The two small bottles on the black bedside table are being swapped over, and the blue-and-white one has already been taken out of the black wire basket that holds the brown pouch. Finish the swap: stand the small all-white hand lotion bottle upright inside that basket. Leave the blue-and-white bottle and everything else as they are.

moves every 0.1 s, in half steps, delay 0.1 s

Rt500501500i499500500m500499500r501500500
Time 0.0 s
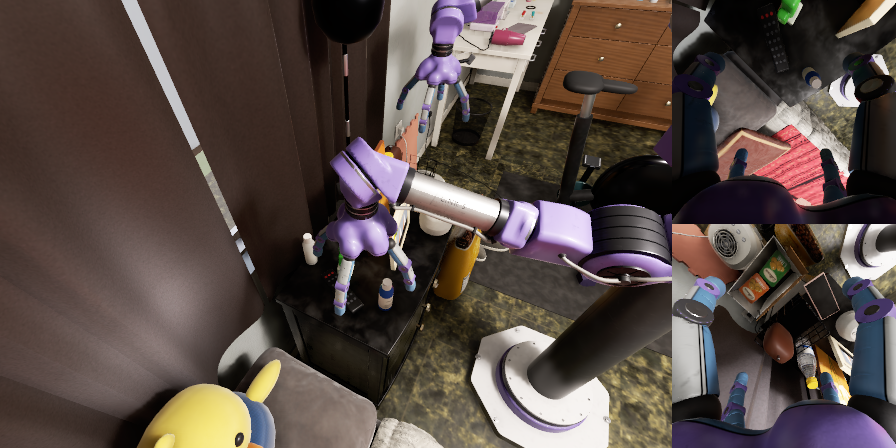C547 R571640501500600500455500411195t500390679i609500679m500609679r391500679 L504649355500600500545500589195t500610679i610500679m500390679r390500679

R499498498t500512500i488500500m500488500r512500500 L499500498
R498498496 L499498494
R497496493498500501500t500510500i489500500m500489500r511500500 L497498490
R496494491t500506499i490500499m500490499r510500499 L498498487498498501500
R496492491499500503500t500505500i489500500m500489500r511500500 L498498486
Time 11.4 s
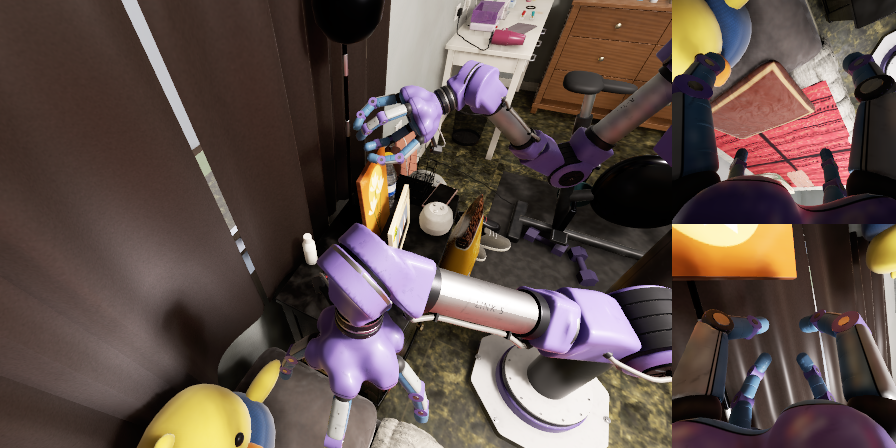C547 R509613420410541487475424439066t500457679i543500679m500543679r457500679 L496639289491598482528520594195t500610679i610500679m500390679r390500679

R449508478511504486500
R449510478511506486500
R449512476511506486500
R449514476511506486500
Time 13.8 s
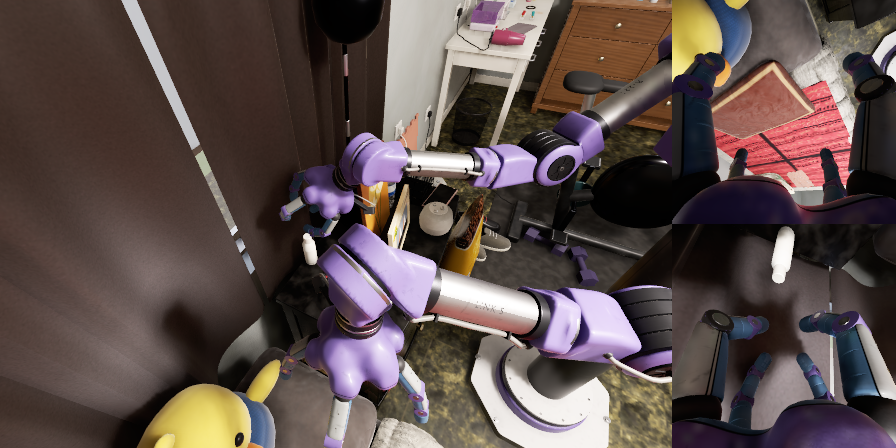C547 R468650399439575525430464439066t500457679i543500679m500543679r457500679 L496639289491598482528520594195t500610679i610500679m500390679r390500679

R500522500499504498500
R500520500
R500516500500502500500
R501512502500502500500
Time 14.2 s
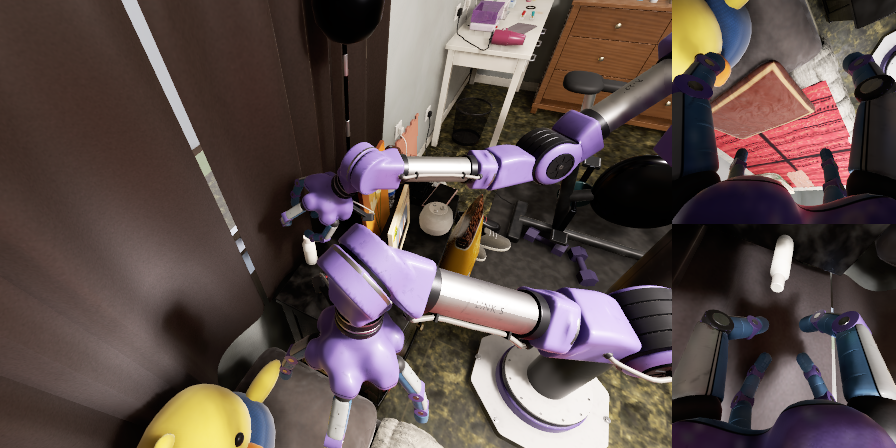C547 R468654399441576526428464440066t500457679i543500679m500543679r457500679 L496639289491598482528520594195t500610679i610500679m500390679r390500679

R500504500
hold
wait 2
R501504502t500507498i489500497m500489497r511500497
R502508504500502500500t500503500i497500500m500497500r503500500
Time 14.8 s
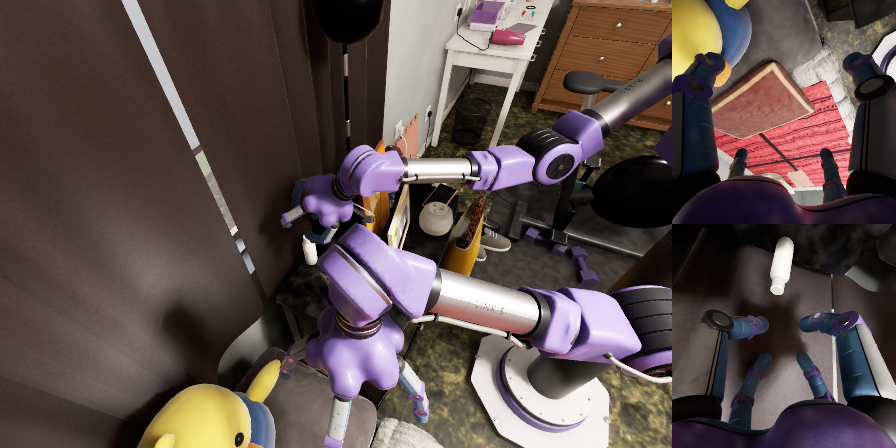C547 R468655399441576526428464441066t500457678i543500679m500543679r457500678 L496639289491598482528520594195t500610679i610500679m500390679r390500679

R501510506497504499500t500511496i484500494m500484494r516500494
R501510506t500498501i502500501m500502501r498500501
R501510506497502499500i504500502m500504502r496500502
R503512505497502499500t500495503
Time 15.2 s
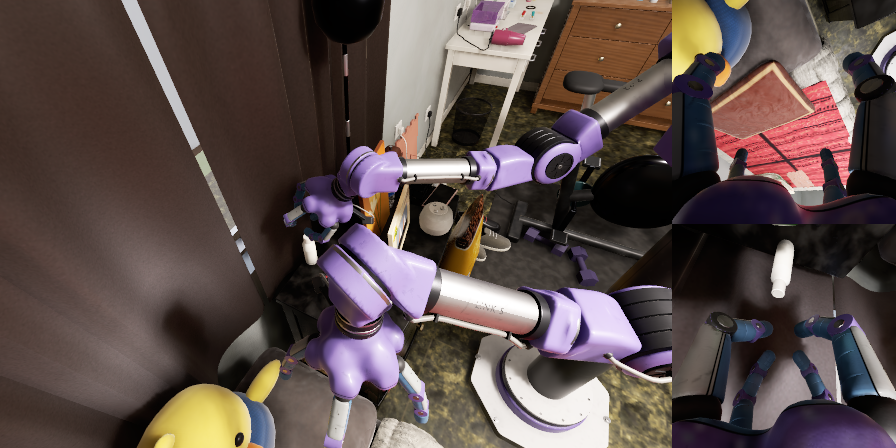C547 R469657400442577527427464443050t500464677i534500676m500534676r466500676 L496639289491598482528520594195t500610679i610500679m500390679r390500679

R501510506498504501500
R501510506498504501500
R502510504
R502510504497502499500
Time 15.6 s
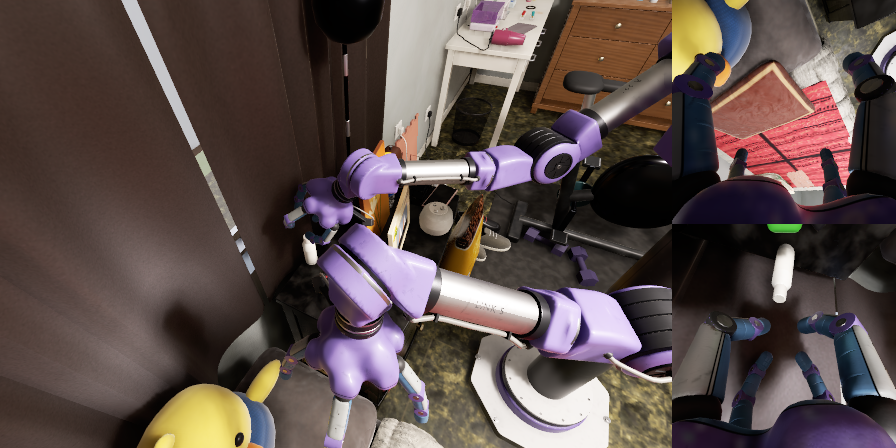C547 R469659401442577527425463445060t500460679i540500679m500540679r460500679 L496639289491598482528520594195t500610679i610500679m500390679r390500679

R500510504497502499500
R501510506497504499500
R502512504
R502510504498502501500
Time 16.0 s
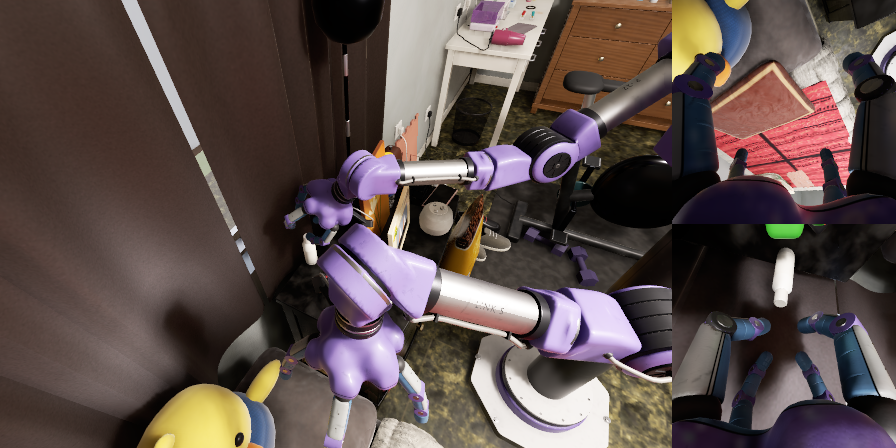C547 R469662402443578527424462447060t500460679i540500679m500540679r460500679 L496639289491598482528520594195t500610679i610500679m500390679r390500679

R502510504498502501500
R502510504497504499500
R500512504
R500510504497502499500
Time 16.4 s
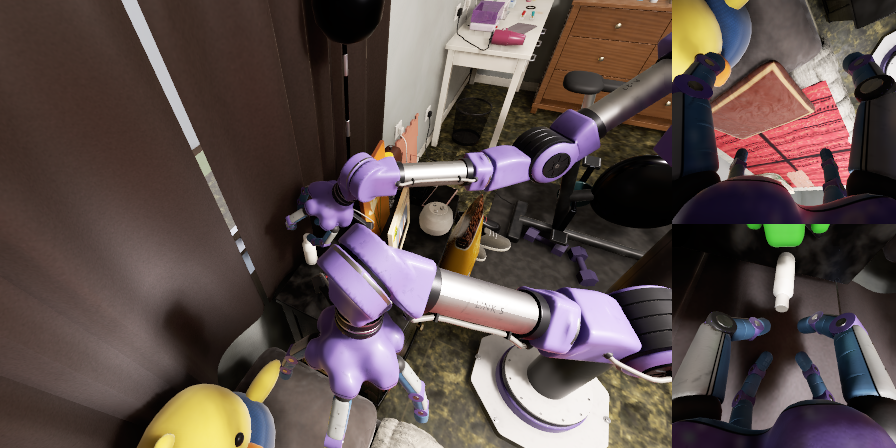C547 R470664403444578527423462449060t500460679i540500679m500540679r460500679 L496639289491598482528520594195t500610679i610500679m500390679r390500679

R502512504497502499500
R502512504498504501500
R500512504498504501500
R499512503497502499500
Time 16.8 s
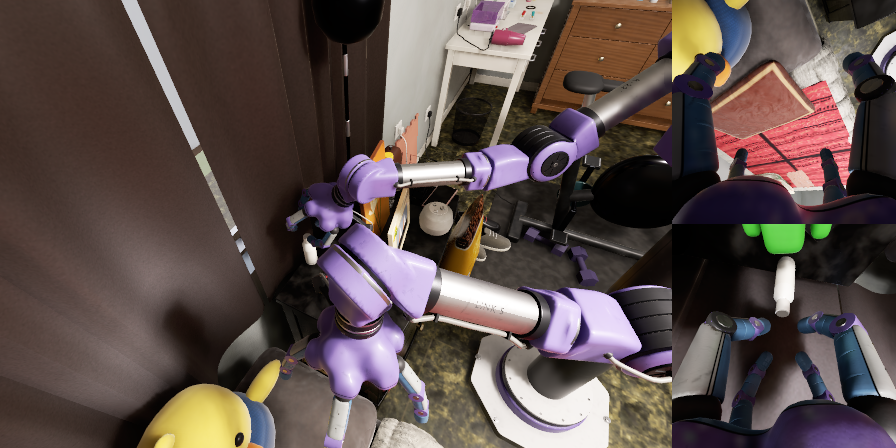C547 R470666404444579527422461452060t500460679i540500679m500540679r460500679 L496639289491598482528520594195t500610679i610500679m500390679r390500679

R499510503497502499500
R501512502497502499500
R502510504498504501500
R501510502
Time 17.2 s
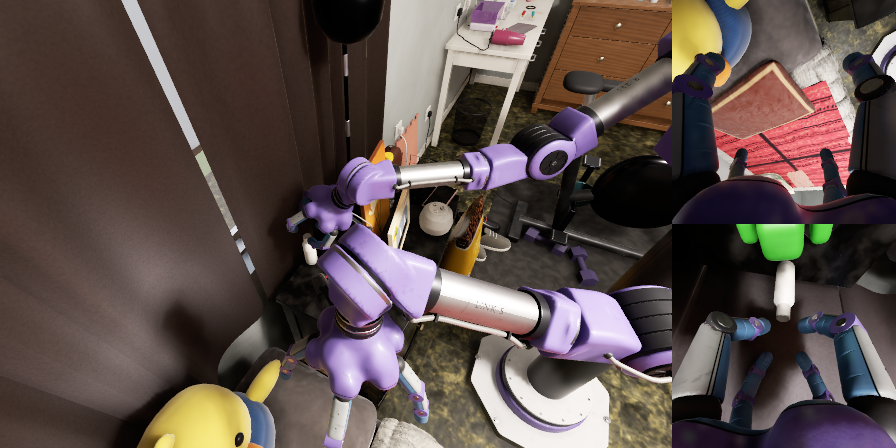C547 R470669404445579526421460454060t500460679i540500679m500540679r460500679 L496639289491598482528520594195t500610679i610500679m500390679r390500679

R500512500497502499500
R500512500
R499512503
R499512503498502501500
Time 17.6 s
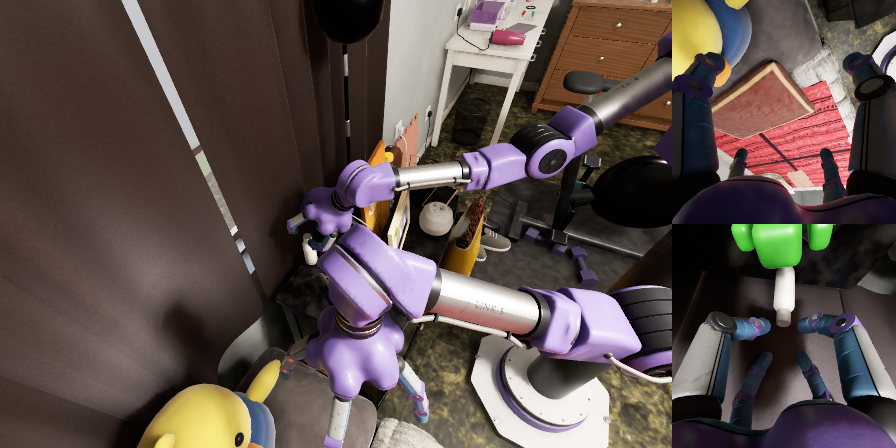C547 R470671405446580526420460456060t500460679i540500679m500540679r460500679 L496639289491598482528520594195t500610679i610500679m500390679r390500679

R498510501
R500510500
R500510500
R500512500
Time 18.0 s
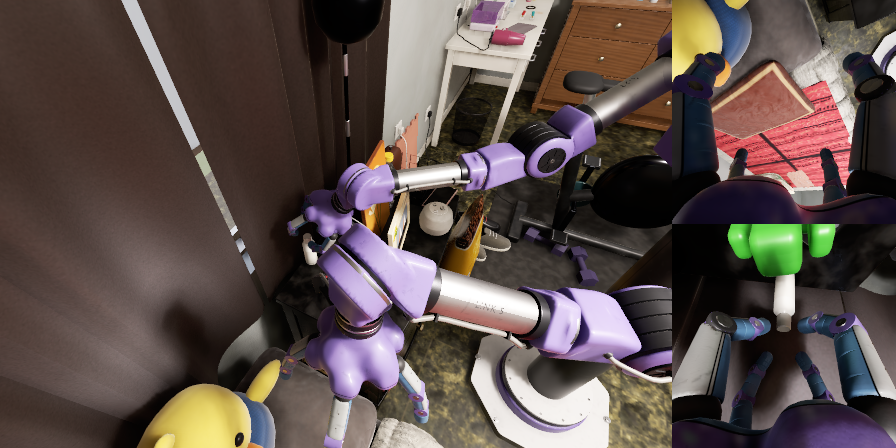C547 R470674405446580526420459457060t500460679i540500679m500540679r460500679 L496639289491598482528520594195t500610679i610500679m500390679r390500679

R500512500497500499500
R500510500
R499510503
R500512500500502500500
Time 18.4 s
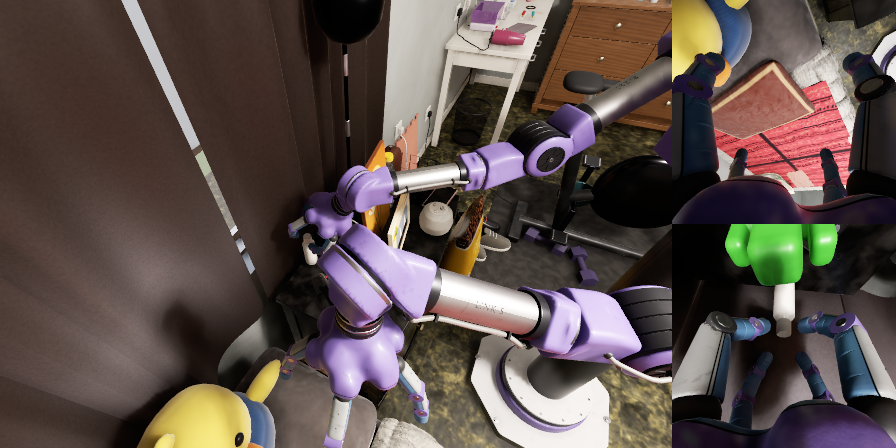C547 R470676405446580525419459457060t500460679i540500679m500540679r460500679 L496639289491598482528520594195t500610679i610500679m500390679r390500679

R500512500
R500512500
R501512502498500501500
R500512500
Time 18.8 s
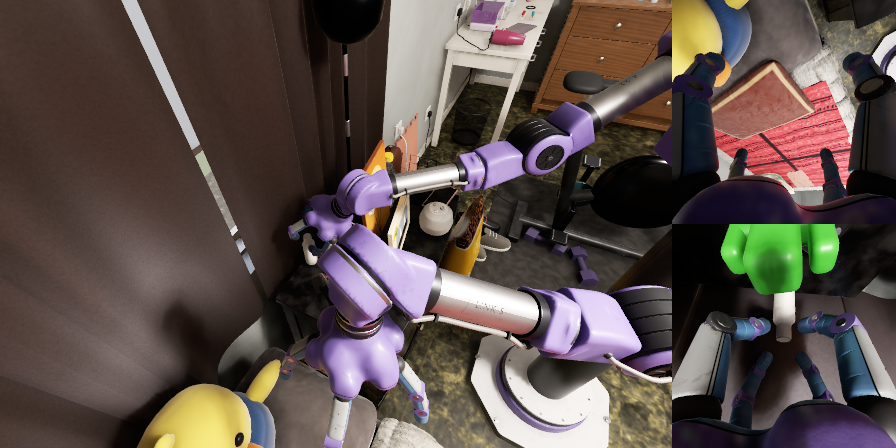C547 R470679405446580526419459458060t500460679i540500679m500540679r460500679 L496639289491598482528520594195t500610679i610500679m500390679r390500679

R498512501
R498512501
R500512500
R500510500497502499500
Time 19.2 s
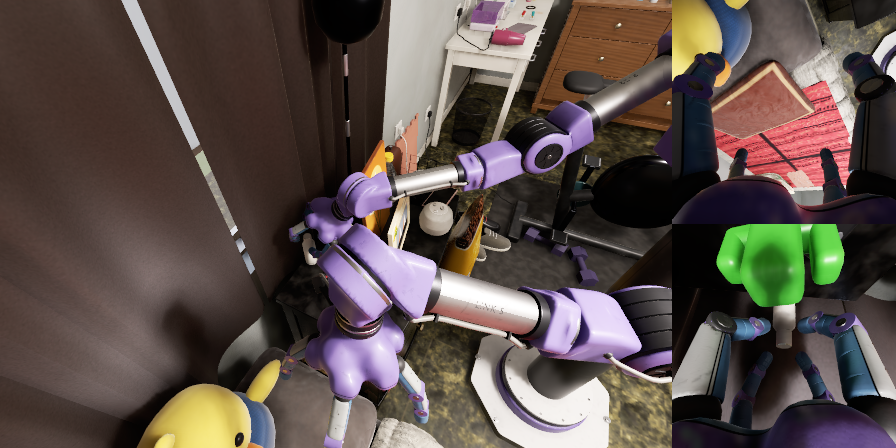C547 R469682405446580525419459458060t500460679i540500679m500540679r460500679 L496639289491598482528520594195t500610679i610500679m500390679r390500679

R500512500
R498512501
R500512500
R498508501
